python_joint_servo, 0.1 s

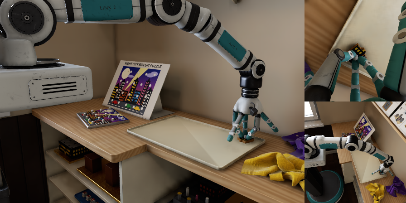R joints 14 76 48 0 56 -90, 752 -171 28, 0 0 -100, 24 97 0, 10, tips 0 -12 147, 114 -37 128, 8 11 147, -8 11 147, -113 -37 129. Torso joints 776. Base. Camera -81 -649 371, 60 77 -23, 79 -62 0
arm.servo_j([0.243, 1.321, 0.835, 0.000, 0.984, -1.572])
arm.gripper.move(0.010)
arm.move_thumb(0.000, -0.012, 0.147)
arm.move_index(0.114, -0.037, 0.128)
arm.move_middle(0.008, 0.011, 0.147)
arm.move_ring(-0.008, 0.011, 0.147)
arm.move_little(-0.113, -0.037, 0.129)
torso.move(0.776)
base.move(0.000, 0.000, 0.000)

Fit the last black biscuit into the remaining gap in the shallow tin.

arm.servo_j([0.243, 1.307, 0.845, 0.000, 0.987, -1.572])
arm.gripper.move(0.000)
arm.move_thumb(0.000, -0.004, 0.141)
arm.move_index(0.109, -0.035, 0.132)
arm.move_middle(0.003, 0.004, 0.142)
arm.move_ring(-0.003, 0.003, 0.142)
arm.move_little(-0.107, -0.035, 0.133)
